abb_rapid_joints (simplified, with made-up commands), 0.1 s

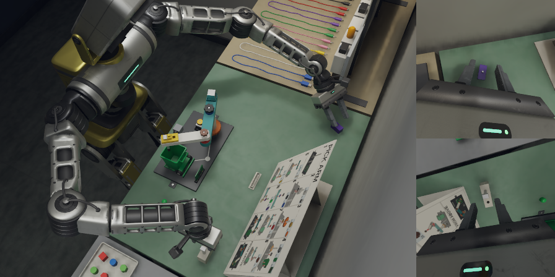R joints 105 49 -116 88 -79 76 -56, 494 -292 129, 0 0 -100, -100 -1 0, 40. L joints 72 40 -84 47 -73 35 -32, 692 322 64, 64 -30 -71, -43 -90 0, 45. Torso joints 404. Base. Camera 739 -546 1231, -31 43 -85, 88 48 -7
T_ROB_R: MoveAbsJ [105.0,49.5,-115.9,87.8,-79.3,76.1,-55.8], v10, fine, tool0;
T_ROB_R: g_MoveTo 39.9;
T_ROB_L: MoveAbsJ [71.8,39.8,-84.2,46.5,-73.3,35.0,-32.5], v10, fine, tool0;
T_ROB_L: g_MoveTo 44.9;
Set_torso [403.8];
Set_base [0.0,0.0,0.0];

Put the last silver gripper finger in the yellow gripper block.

T_ROB_R: MoveAbsJ [102.8,49.0,-116.3,87.5,-80.4,73.9,-55.4], v150, fine, tool0;
T_ROB_L: MoveAbsJ [71.8,39.8,-84.2,46.6,-73.3,35.0,-32.4], v10, fine, tool0;
